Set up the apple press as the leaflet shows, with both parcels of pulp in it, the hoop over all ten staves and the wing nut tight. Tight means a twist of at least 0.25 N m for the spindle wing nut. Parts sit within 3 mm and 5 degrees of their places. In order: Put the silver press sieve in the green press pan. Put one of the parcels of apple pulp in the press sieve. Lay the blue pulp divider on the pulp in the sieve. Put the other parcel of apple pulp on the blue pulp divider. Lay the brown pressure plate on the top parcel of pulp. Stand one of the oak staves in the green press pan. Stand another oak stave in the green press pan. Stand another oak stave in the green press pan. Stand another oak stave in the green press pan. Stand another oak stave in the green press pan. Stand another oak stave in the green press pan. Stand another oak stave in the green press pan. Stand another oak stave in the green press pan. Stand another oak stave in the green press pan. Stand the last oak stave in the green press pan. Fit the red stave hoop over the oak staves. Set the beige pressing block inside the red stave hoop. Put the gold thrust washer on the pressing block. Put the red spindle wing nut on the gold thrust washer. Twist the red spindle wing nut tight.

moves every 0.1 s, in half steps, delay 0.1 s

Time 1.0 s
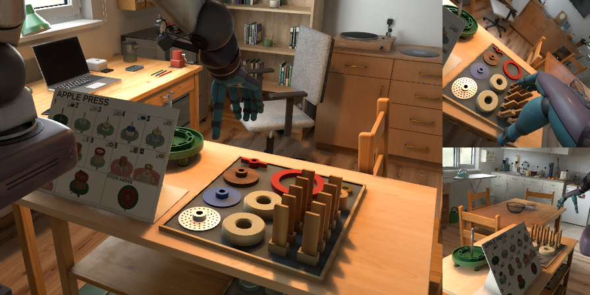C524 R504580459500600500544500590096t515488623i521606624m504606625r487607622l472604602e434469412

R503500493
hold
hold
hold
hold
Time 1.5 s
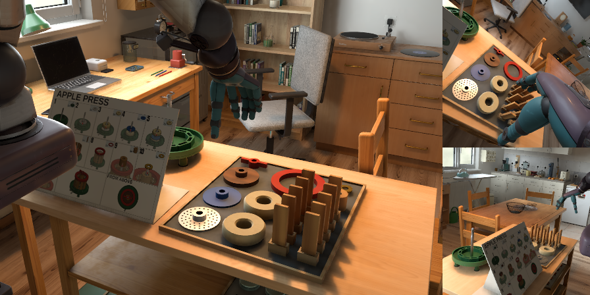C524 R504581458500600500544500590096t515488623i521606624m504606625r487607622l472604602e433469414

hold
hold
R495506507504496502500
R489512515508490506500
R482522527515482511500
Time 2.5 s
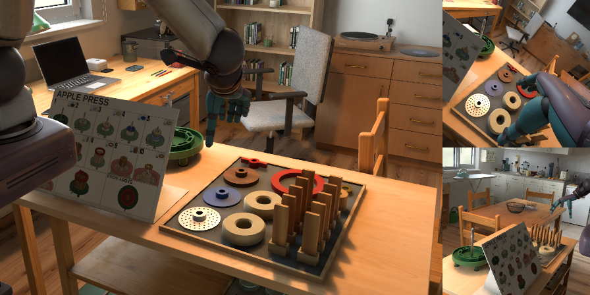C524 R499587467489599513528490596096t515488623i521606624m504606625r487607622l472604602e445476407

R466548540527468520500
R465552538527468520500
R464554531525470519500
R462552523521472517500
R469544513516478513500
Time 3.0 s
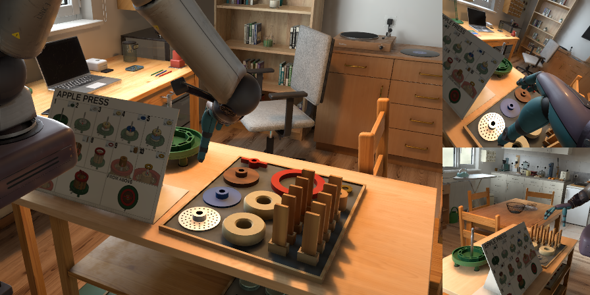C524 R491598476470591528506473596096t515488623i521606624m504606625r487607622l472604602e461492400

R475534507511484509500
R484520502
R491510501503496503500
hold
hold
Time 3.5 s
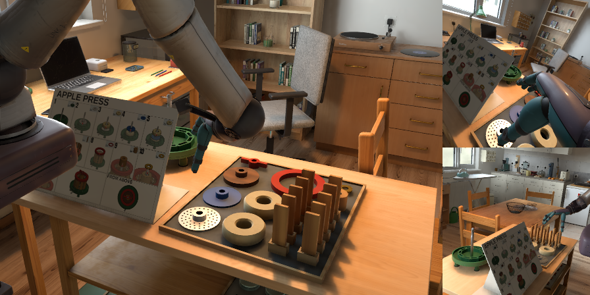C524 R487604477462587531499467594096t515488623i521606624m504606625r487607622l472604602e468501398

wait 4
R496498498
hold
hold
R497498501
hold
hold
R499520508494506500500
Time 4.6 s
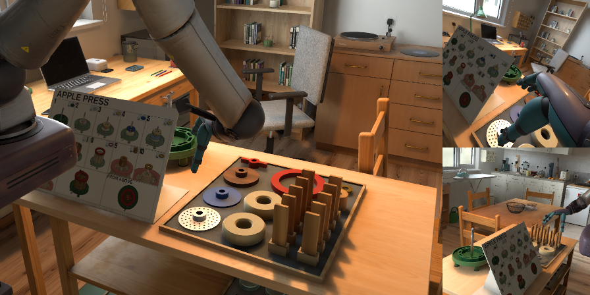C524 R486604477461587531499467594096t515488623i521606624m504606625r487607622l472604602e468502398

R499546519489510500500
R499580534480518501500
R499604545473524502500
R500620552469528502500
R500628552467530502500
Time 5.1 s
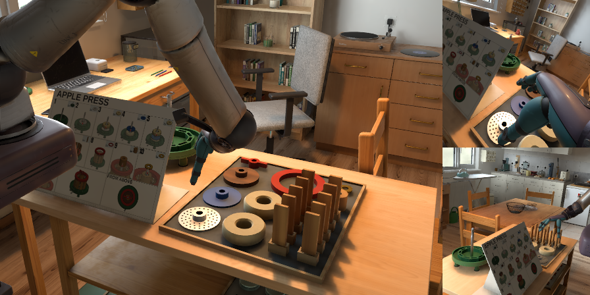C524 R487615482463589526508476597096t515488623i521606624m504606625r487607622l472604602e473506402

R502624548470528500500
R500612541472526499500
R499586528481518499500
R496560516
R498532506
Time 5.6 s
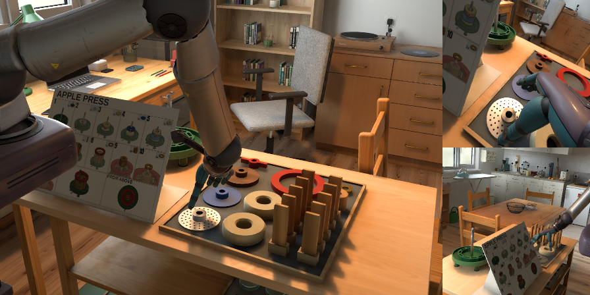C524 R487641491465593513527497596096t515488623i521606624m504606625r487607622l472604602e483519413

hold
R498502499
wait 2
Rm500499500
Ri498500500m500485500r500492501l500499501
Ri496500500m500453485r500462496l502480507
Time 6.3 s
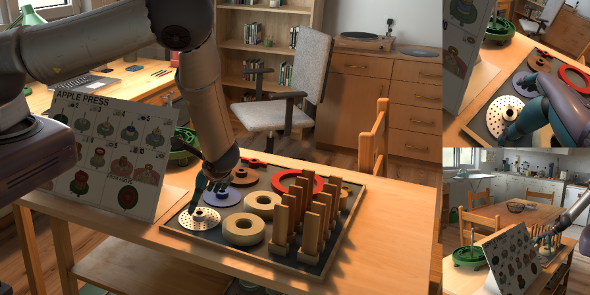C524 R487643491466593512528497596096t515488623i521606624m504606625r487607622l472604602e485523413

Ri495500500m501445465r502437471l505448498
Rm502458453r502446450l507437471
Ri498500500m502482464r502473451l505458452
Rr501495472
Rl500500482
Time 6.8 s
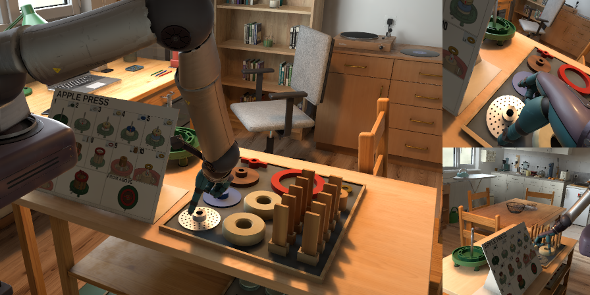C524 R487643491466593512528497596072t515488623i516604624m505546585r489541584l478543589e484523413

hold
R498508499498500499500t500511501i500489501m500500499r500500499l501500498
R500526500
R501542498t500514501i500486501
R501552498t500512500i500487500
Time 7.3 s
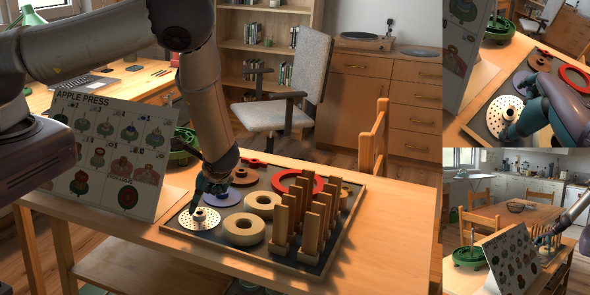C524 R487644491466593512528498596062t515494624i516599625m506544575r490540567l479538560e485524414

R501548498t500513500i500487500e512544503
R498538499t500504500i500496500
R497526501t500515499i500486499m500500498r500501498l500501498
Rt500503500i500496500m500499500r500501500l500501499
R498504499t501516498i501484498m500500498r500500498l500501498
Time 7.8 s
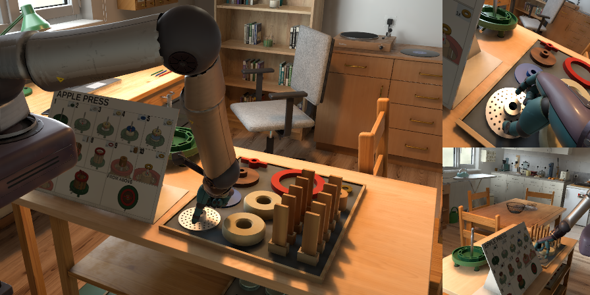C524 R488653491466593512528498596039t515509624i516583625m506544574r490540566l479539560e487532414

Rt500497500i500505500m500500501r500500501l500500501
hold
Ri499509501
hold
Rt500506500i500496500
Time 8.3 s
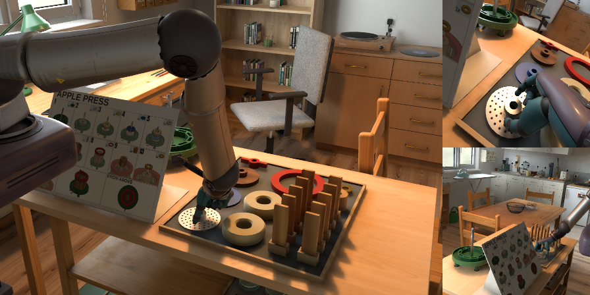C524 R488655491466593512528498596032t515514624i515579625m506544574r490540566l478539560e487533414

Ri500495500
Ri500495500
Rt500504500i500495500
Rt500503500i500495500
Rt500503500i500495500
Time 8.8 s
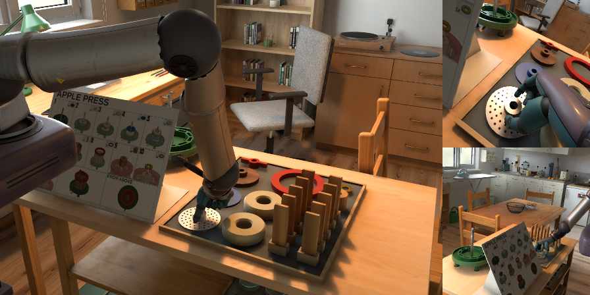C524 R488655491466593512528498596025t515520624i515575625m506544574r490540566l478539560e487533414

Rt500503500i500495500
Rt500503500i500495500
Rt500504500i500501500
Rt500502499i500497499
Rt500509498i501489497m500500498r500500498l500500498
Rt501515496i502482495m500500497r500500497l501500497
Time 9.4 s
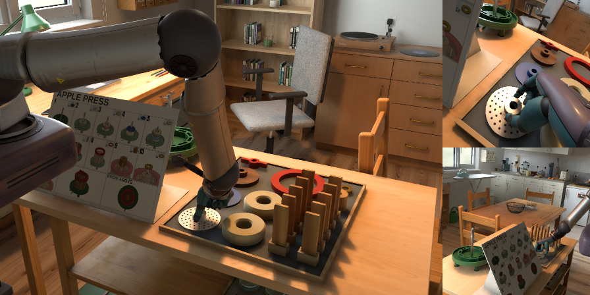C524 R488655491466593512528498596018t515524624i515570625m506544574r490540566l478539560e487533414

Rt501517496i502481495m500500497
Rt501518495i502483495m500500497r500500497l501501497
Rm500500497r500500497
Rm500500497l500500498
R498492499m500500497r500500497l500500498
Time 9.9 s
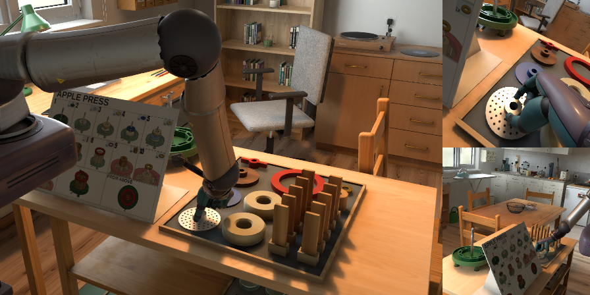C524 R488655491466593512528498596016t515524624i515567625m506544569r490540561l479540555e487533414

R498478499
R498458499m500500497r500501497l500501498
R498438499
R497428501m500500497r500501498l500501498
R498430499
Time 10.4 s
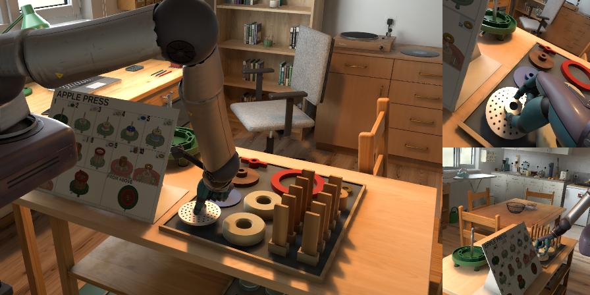C524 R488649491466593512528498596016t515524624i515568625m506544565r490541558l478541553e486528414

R496446498
R496468498m500501499r499501499
hold
hold
hold
